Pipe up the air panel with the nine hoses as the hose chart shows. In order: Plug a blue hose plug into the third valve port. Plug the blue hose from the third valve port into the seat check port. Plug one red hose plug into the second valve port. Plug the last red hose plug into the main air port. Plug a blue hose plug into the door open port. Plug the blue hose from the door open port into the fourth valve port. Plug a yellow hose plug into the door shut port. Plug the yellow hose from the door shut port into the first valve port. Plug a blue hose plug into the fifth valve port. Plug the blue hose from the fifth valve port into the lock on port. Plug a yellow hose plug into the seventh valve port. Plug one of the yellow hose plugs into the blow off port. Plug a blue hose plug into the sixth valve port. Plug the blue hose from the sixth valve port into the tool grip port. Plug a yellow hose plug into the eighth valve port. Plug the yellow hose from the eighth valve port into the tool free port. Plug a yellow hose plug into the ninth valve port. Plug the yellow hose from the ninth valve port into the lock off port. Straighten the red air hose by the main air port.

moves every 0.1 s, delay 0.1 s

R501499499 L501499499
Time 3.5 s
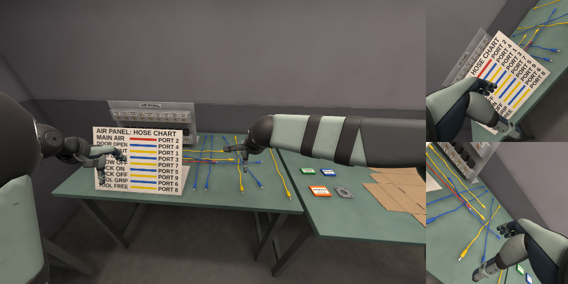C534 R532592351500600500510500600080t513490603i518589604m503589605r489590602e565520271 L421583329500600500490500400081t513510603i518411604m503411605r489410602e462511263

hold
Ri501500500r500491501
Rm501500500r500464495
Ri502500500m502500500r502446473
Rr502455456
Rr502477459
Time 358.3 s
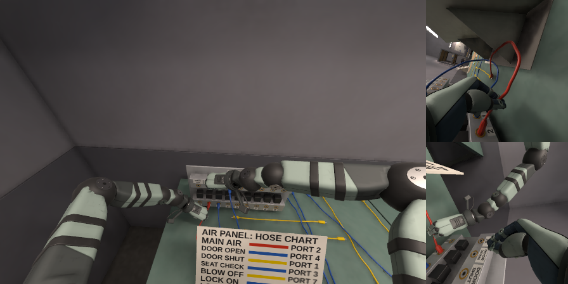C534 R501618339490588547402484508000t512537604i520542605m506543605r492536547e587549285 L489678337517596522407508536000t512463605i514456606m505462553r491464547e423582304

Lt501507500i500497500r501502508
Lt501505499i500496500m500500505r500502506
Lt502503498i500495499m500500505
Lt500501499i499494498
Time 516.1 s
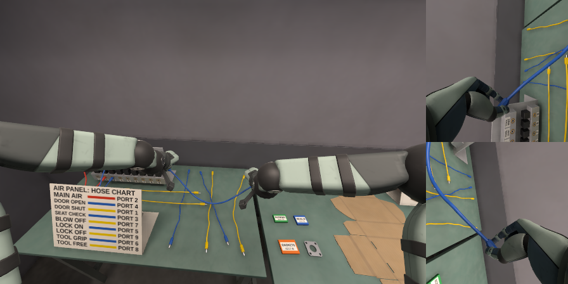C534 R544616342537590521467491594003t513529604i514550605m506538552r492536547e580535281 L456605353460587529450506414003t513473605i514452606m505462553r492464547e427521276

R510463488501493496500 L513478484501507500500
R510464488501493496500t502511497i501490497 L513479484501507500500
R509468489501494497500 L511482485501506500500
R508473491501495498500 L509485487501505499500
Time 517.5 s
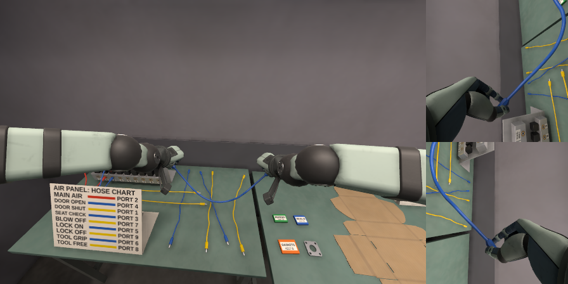C534 R550593336541586529453493588002t514529605i513550605m506538552r492536547e592526263 L464592344466586537437508423003t513473605i514452606m505462553r492464547e423516264

hold
hold
hold
B500501500
B501504500
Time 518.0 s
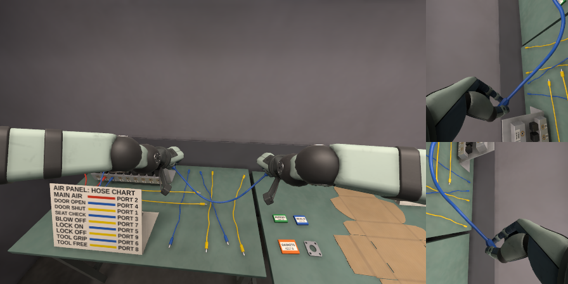C534 R550593336541586529453493588002t514529605i513550605m506538552r492536547e592526263 L464593344466586537437508423003t513473605i514452606m505462553r492464547e423516264

Rt500510496i502489496 B502510500
B502516500
B503522500
B504527500
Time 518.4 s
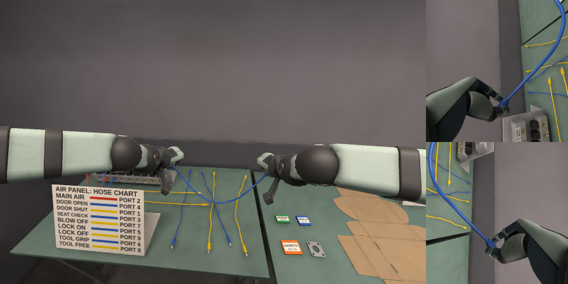C534 R550593336540587529453492588003t513529604i513550605m506538552r492536547e591526263 L464592344465586537437508423003t513473605i514452606m505462553r492464547e423516264

B505533500
B506539500
B507543500
B508547500
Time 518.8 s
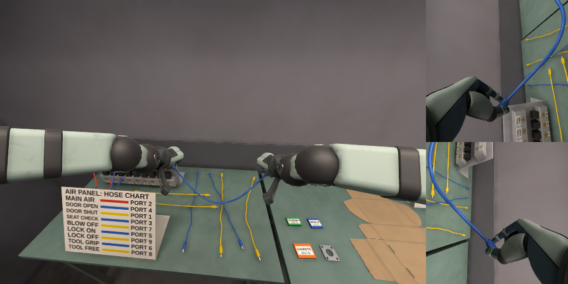C534 R550593336541587529453493588003t513528604i513550605m506538552r492536547e593526263 L464592344466586537437508423003t513473605i514452606m505462553r492464547e424516264

B508552500
B509556500
R498499498 B509559500
B510562500
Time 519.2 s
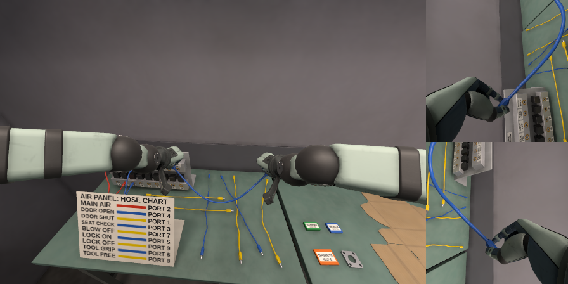C534 R550593336541587529453493588003t513528604i513550605m506538552r492536547e594526263 L464593344466586537437508423003t513473605i514452606m505462553r492464547e425516264

B510565500
B511567500
B511568500
B511568500
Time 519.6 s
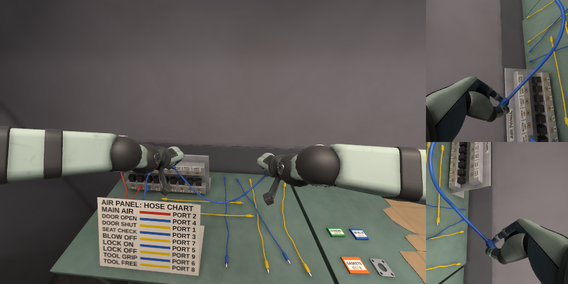C534 R550593336541586529453493588003t513528604i513550605m506538552r492536547e595526262 L464593344466586537437508423003t513473605i514452606m505462553r492464547e426516264

B510569500
B511570500
L500499498 B511569500
B510567500
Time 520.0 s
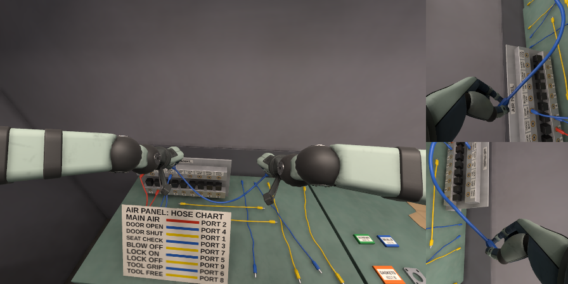C534 R550593336541586529453493588003t513528604i513550605m506538552r492536547e595526262 L464593344466586537437508423003t513473605i514452606m505462553r492464547e426516263

B510566500
B510564500
B510561500
B509558500
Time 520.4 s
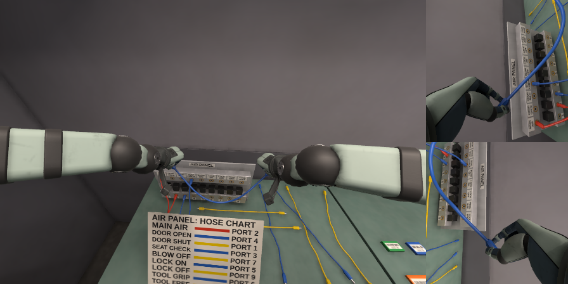C534 R551593336541586529453493588003t513528604i513550605m506538552r492536547e593526263 L464593344466586537437508423003t513473605i514452606m505462553r492464547e423516264

B509555500
B508550500
B507546500
B506541500
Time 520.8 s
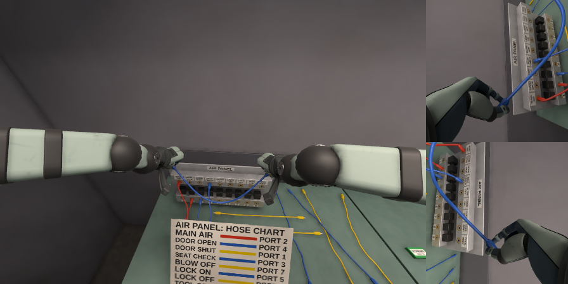C534 R551593336541586529453493588003t513528604i513550605m506538552r492536547e595526262 L464593344466586537437508423003t513473605i514452606m505462553r492464547e426516264

B506537500
B505532500
B504526500
B503519500
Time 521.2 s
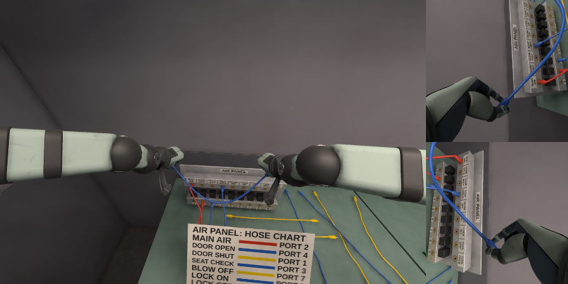C534 R551593336541586529453493588003t513528604i513550605m506538552r492536547e594526263 L464593344466586537437508423003t513473605i514452606m505462553r492464547e425516264

B502514500
B501508500
hold
hold
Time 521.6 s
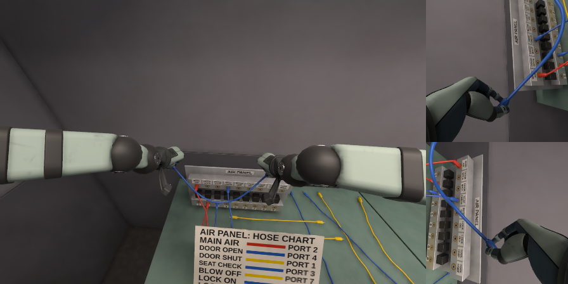C534 R551593336541586529453493588003t513528604i513550605m506538552r492536547e593526263 L464593344466586537437508423003t513473605i514452606m505462553r492464547e424516264

hold
hold
hold
hold
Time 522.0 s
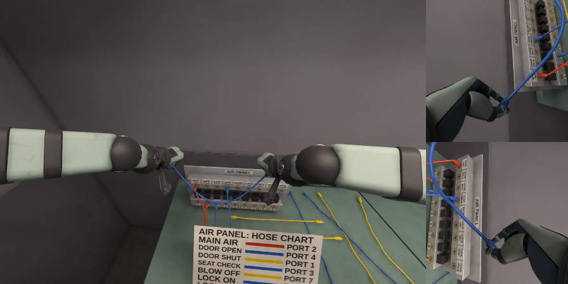C534 R550593336541587529453493588003t513528604i513550605m506538552r492536547e592526263 L464593344466586537437508423003t513473605i514452606m505462553r492464547e422516264

R498496498500499500500 L500500499500502500500
R498493498501498500500 L502501499500504500500
R497490498501497500500 L503505499499506499500
R496489498501496499500 L504508500499507499500
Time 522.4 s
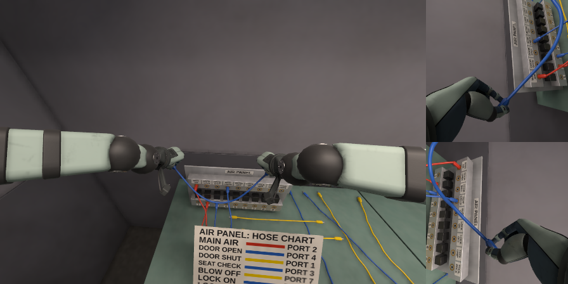C534 R550591336540586531450492587003t513528604i513550605m506538552r492536547e592525262 L465594344468587538433508426003t513473605i514452606m505462553r492464547e421517265

R494487498502495499500 L505512501498509498500
R492486498502494499500t502510497 L507514501498512498500
R492486498502493499500 L508515500498513498500
R491486498502493499500 L508515500498512498500
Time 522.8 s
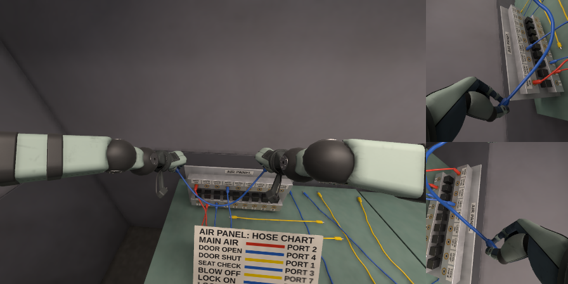C534 R547586336539585535444491583003t513528604i513550605m506538552r492536547e593524260 L467599345475588540424508436003t513473605i514452606m505462553r492464547e417521268

R490486497502494500500 L509516500498512498500
R490487497502494500500 L510516500498513498500
R490489498502493499500 L510516501498513498500
R489490498502493499500 L510517501498512498500t503488496
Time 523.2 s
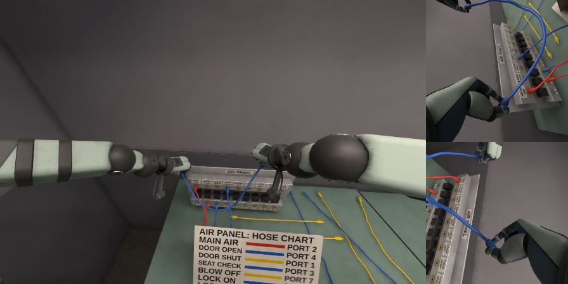C534 R542581336536583542435489576003t513528604i513550605m506538552r492536547e594524258 L472607346486590541412508452003t513473605i514452606m505462553r492464547e412528274

R489491498502494499500 L510517500498512498500
R489492498502494499500 L511516500498512498500
R487493498502493499500 L511517500498513498500
R487493498502493500500 L512517499498513498500t501488496
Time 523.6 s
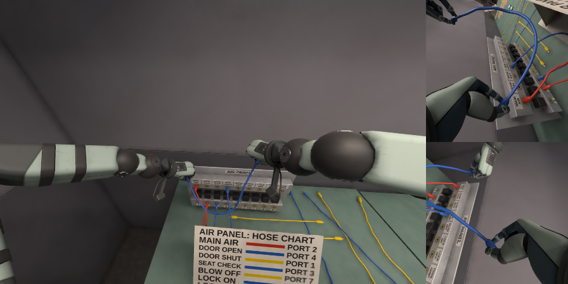C534 R538578335533582547429488570003t513528604i513550605m506538552r492536547e593523257 L476613346494592540406509466004t515473605i514452606m505462553r492464547e411532279

R486494498502494500500 L513517499498512498500
R486494498502494499500 L515516498498512498500
R485495498502493499500 L516516498498512498500
R483495499502493499500 L517517499498513498500
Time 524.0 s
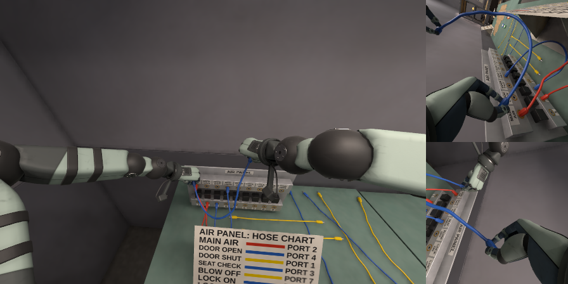C534 R532575335529580552423487562003t513528604i513550605m506538552r492536547e592522257 L482621346504593537402511484004t515473605i514452606m505462553r492464547e413538285

R483495499502494499500e495501508 L518518499498513499500
R482495499502494500500 L517518499498512499500t500488497
R482496499502493500500 L514520500498512498500
R482497499502493499500 L511522501498511498500
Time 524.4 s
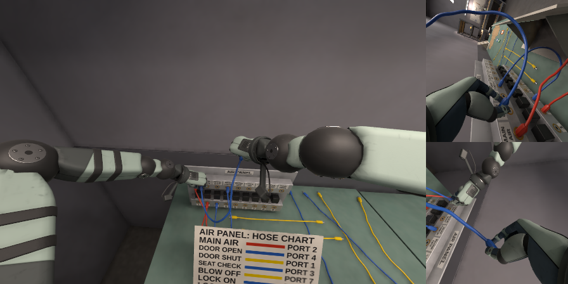C534 R524573335525578557417486554003t513528604i513550605m506538552r492536547e590522259 L490629346512594532401513501004t514474605i514452606m505462553r492464547e418543292

R483498498502494499500 L507523502498507499500
R485498498502495500500 L505522503
R489498498502497500500 L503518503
R493499498501498500500 L503513502501500500500
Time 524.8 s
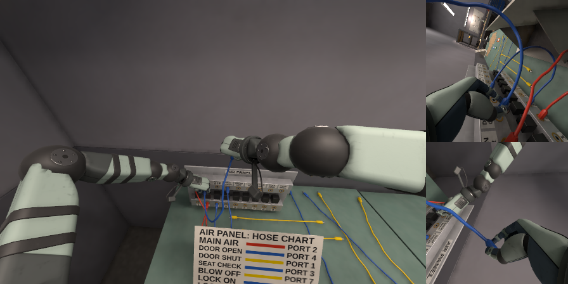C534 R517573335521576561413486547003t513528604i513550605m506538552r492536547e587522261 L493639348516594529401514510004t514474605i514452606m505462553r492464547e422551298

hold
R499500499500499500500 L500502499
hold
hold
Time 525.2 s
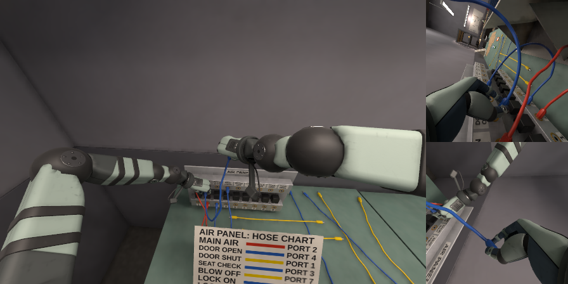C534 R515573336520576562412486545003t513528604i513550605m506538552r492536547e586522262 L493641348516594530401514510004t514474605i514452606m505462553r492464547e423554300

R501499498
hold
hold
hold
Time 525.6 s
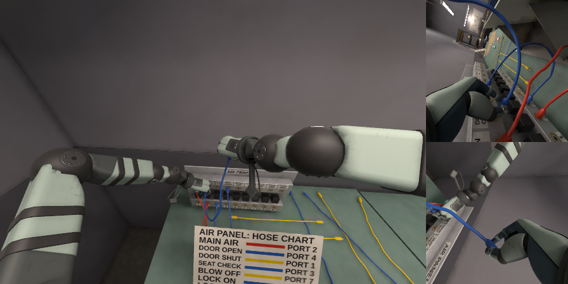C534 R516573335520576562412486545003t513528604i513550605m506538552r492536547e586522262 L493641348516594530401514510004t514474605i514452606m505462553r492464547e423554300

hold
hold
hold
hold
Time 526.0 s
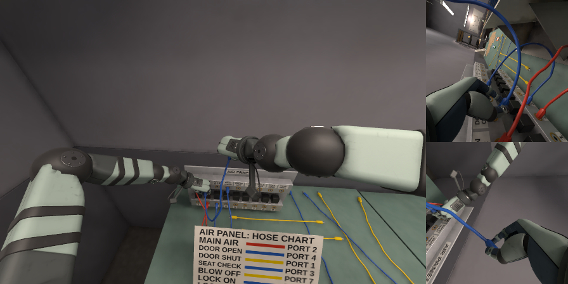C534 R516573335520576562412486545003t513528604i513550605m506538552r492536547e586522262 L493641348516594530401514510004t514474605i514452606m505462553r492464547e423554300

hold
hold
hold
hold
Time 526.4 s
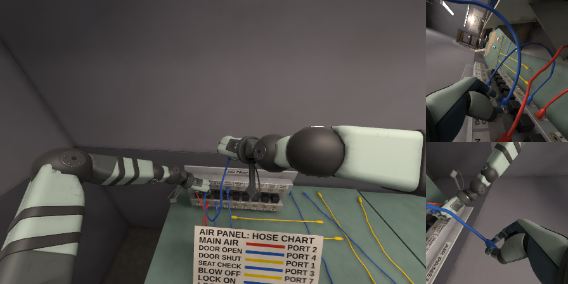C534 R516573335520576562412486545003t513528604i513550605m506538552r492536547e586522262 L493641348516594530401514510004t514474605i514452606m505462553r492464547e423554300

hold
hold
hold
hold
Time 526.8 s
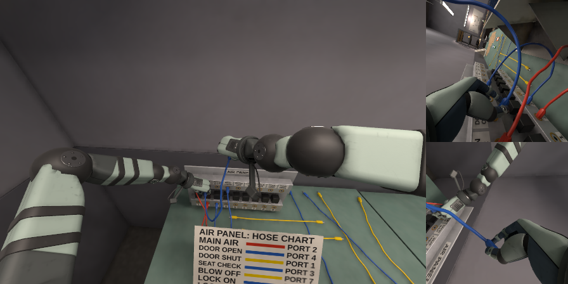C534 R516573335520576562412486545003t513528604i513550605m506538552r492536547e586522262 L493641348516594530401514510004t514474605i514452606m505462553r492464547e423554300

Rt500510497
hold
hold
hold
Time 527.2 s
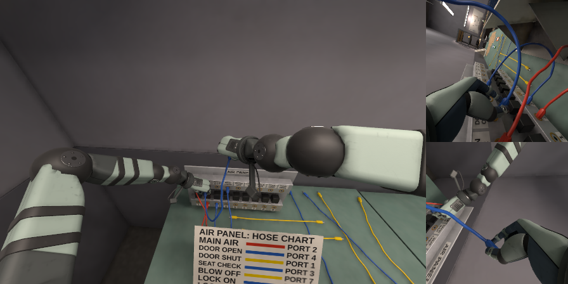C534 R516573335520576562412486545003t513528604i513550605m506538552r492536547e586522262 L493641348516594530401514510004t514474605i514452606m505462553r492464547e423554300

hold
hold
Lt500487496
hold
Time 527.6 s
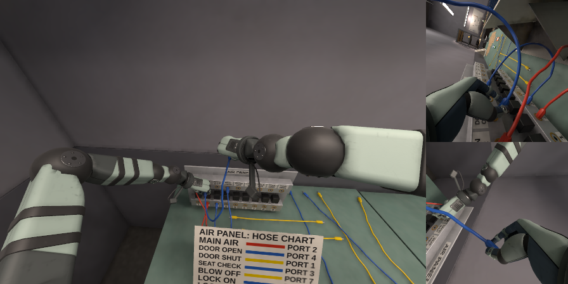C534 R516573335520576562412486545003t513528604i513550605m506538552r492536547e586522262 L493641348516594530401514510004t514474605i514452606m505462553r492464547e423554300

hold
hold
hold
hold
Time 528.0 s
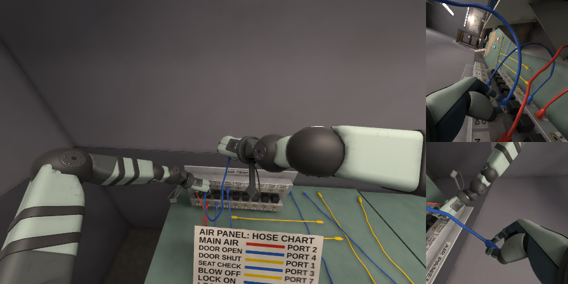C534 R516573335520576562412486545003t512528604i513550605m506538552r492536547e586522262 L493641348516594530401514510004t513473605i514452606m505462553r492464547e423554300

hold
hold
hold
hold
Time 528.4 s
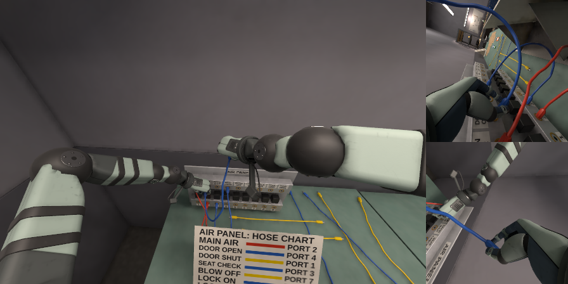C534 R516573335520576562412486545003t512528604i513550605m506538552r492536547e586522262 L493641348516594530401514510004t513473605i514452606m505462553r492464547e423554300

hold
hold
hold
hold
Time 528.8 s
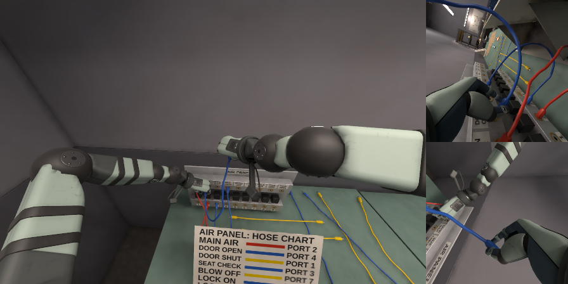C534 R516573335520576562412486545003t512528604i513550605m506538552r492536547e586522262 L493641348516594530401514510004t513473605i514452606m505462553r492464547e423554300

Rt502511497
hold
hold
hold
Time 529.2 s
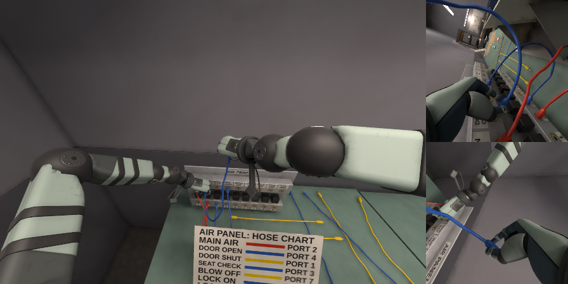C534 R516573335520576562412486545003t512528604i513550605m506538552r492536547e586522262 L493641348516594530401514510004t513473605i514452606m505462553r492464547e423554300

hold
hold
hold
hold
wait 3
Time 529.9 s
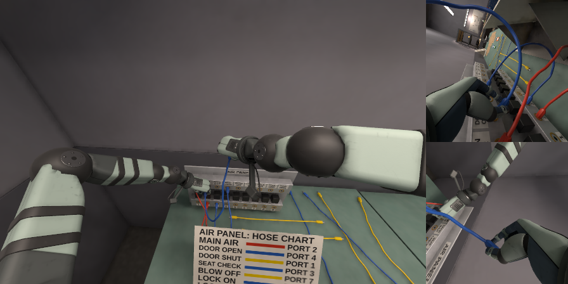C534 R516573335520576562412486545003t513528604i513550605m506538552r492536547e586522262 L493641348516594530401514510004t513473605i514452606m505462553r492464547e423554300

hold
hold
hold
hold
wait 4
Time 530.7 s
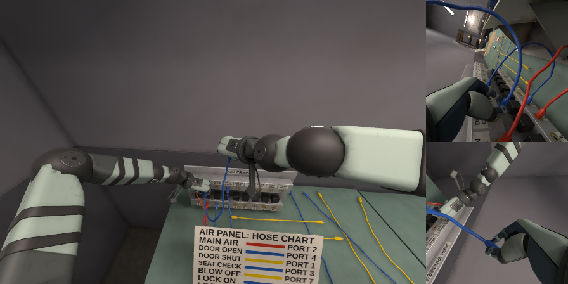C534 R516573335520576562412486545003t513528604i513550605m506538552r492536547e586522262 L493641348516594530401514510004t513473605i514452606m505462553r492464547e423554300

hold
hold
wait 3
Rt503511497i501490497
hold
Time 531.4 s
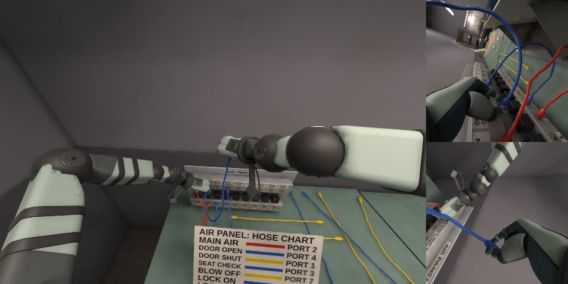C534 R516573335520576562412486545003t513528604i513550605m506538552r492536547e586522262 L493641348516594530401514510004t513473605i514452606m505462553r492464547e423554300

hold
hold
hold
hold
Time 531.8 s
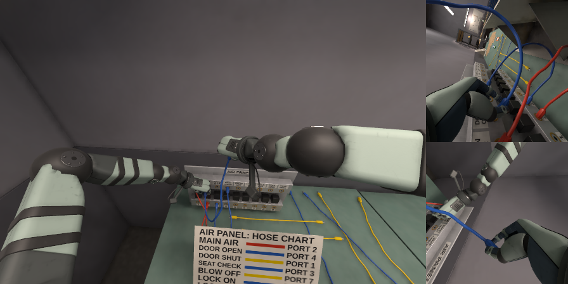C534 R516573335520576562412486545003t514529605i513550606m506538552r492536547e586522262 L493641348516594530401514510004t513473605i514452606m505462553r492464547e423554300

hold
hold
Rt500510497i502489496
hold
hold
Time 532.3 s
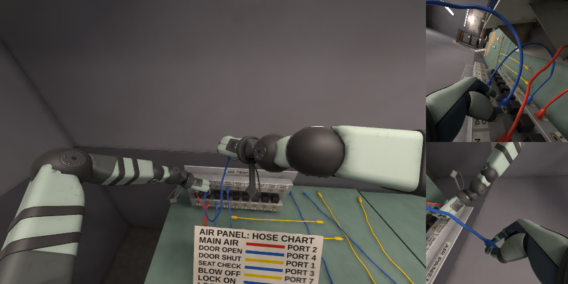C534 R516573335520576562412486545003t514529605i513550605m506538552r492536547e586522262 L493641348516594530401514510004t513473605i514452606m505462553r492464547e423554300

hold
hold
hold
hold
hold
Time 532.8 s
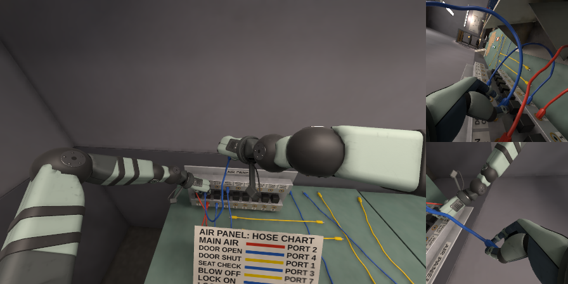C534 R516573335520576562412486545003t514528605i513550605m506538552r492536547e586522262 L493641348516594530401514510004t513473605i514452606m505462553r492464547e423554300

hold
hold
hold
hold
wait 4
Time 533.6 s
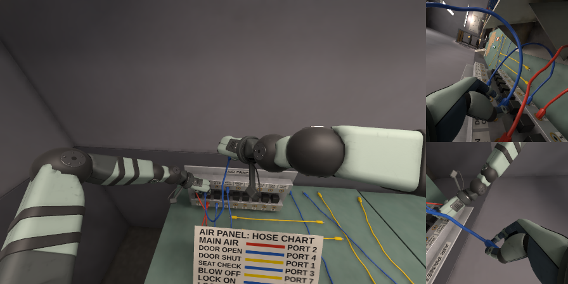C534 R516573335520576562412486545003t514528605i513550605m506538552r492536547e586522262 L493641348516594530401514510004t513473605i514452606m505462553r492464547e423554300

hold
Lt502487496
hold
hold
hold
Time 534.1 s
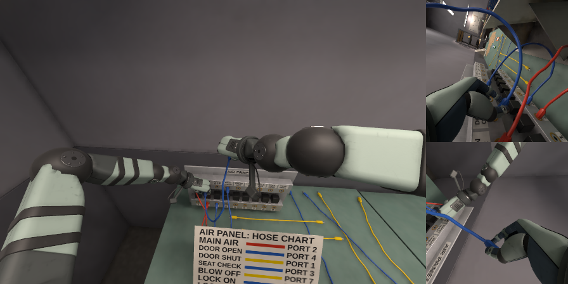C534 R516573335520576562412486545003t514528605i513550605m506538552r492536547e586522262 L493641348516594530401514510004t513473605i514452606m505462553r492464547e423554300

hold
hold
hold
hold
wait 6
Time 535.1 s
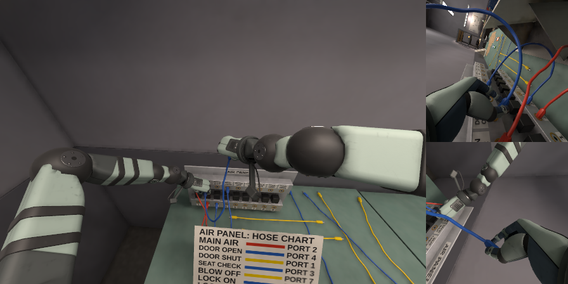C534 R516573335520576562412486545003t513528605i513550605m506538552r492536547e586522262 L493641348516594530401514510004t514473605i514452606m505462553r492464547e423554300

hold
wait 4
Rt500510496
hold
hold
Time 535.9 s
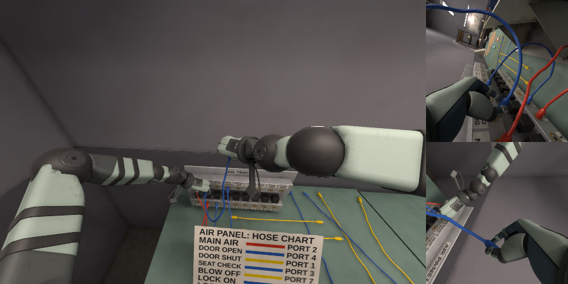C534 R516573335520576562412486545003t513528605i513550605m506538552r492536547e586522262 L493641348516594530401514510004t514473605i514452606m505462553r492464547e423554300

hold
hold
hold
hold
hold
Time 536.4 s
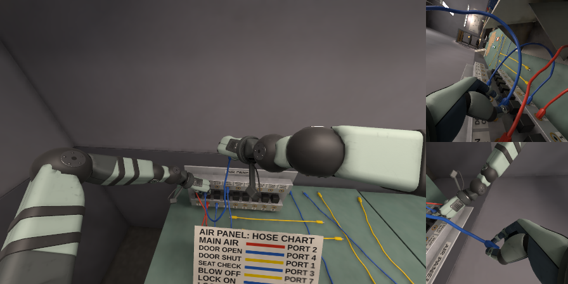C534 R516573335520576562412486545003t512528604i513549605m506538552r492536547e586522262 L493641348516594530401514510004t514473605i514452606m505462553r492464547e423554300

hold
hold
hold
hold
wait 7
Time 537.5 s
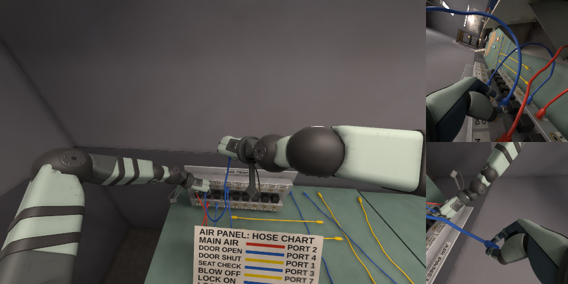C534 R516573335520576562412486545003t512528604i513549605m506538552r492536547e586522262 L493641348516594530401514510004t514473605i514452606m505462553r492464547e423554300

hold
Rt502511497
hold
hold
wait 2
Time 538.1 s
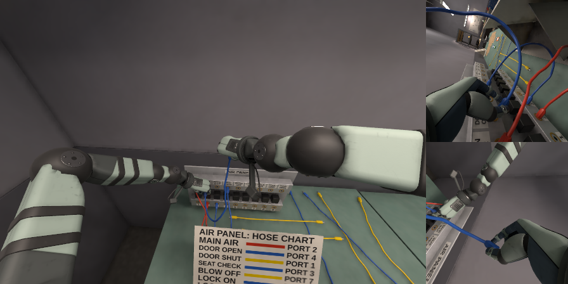C534 R516573335520576562412486545003t512528604i513549605m506538552r492536547e586522262 L493641348516594530401514510004t514473605i514452606m505462553r492464547e423554300

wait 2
L501499499
L501498500
L502498501
L502498501
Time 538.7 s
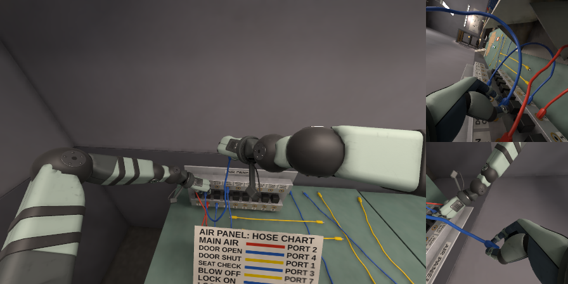C534 R516573335520576562412486545003t512528604i513549605m506538552r492536547e586522262 L493641349516594530401514510004t514473605i514452606m505462553r492464547e424554300

L501498501
Rt503511497
hold
hold
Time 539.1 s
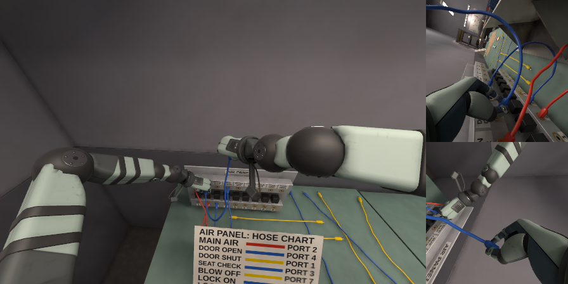C534 R516573335520576562412486545003t513528604i513549605m506538552r492536547e586522262 L493641350516594529401514510004t514473605i514452606m505462553r492464547e424554300

hold
hold
L501500499
hold
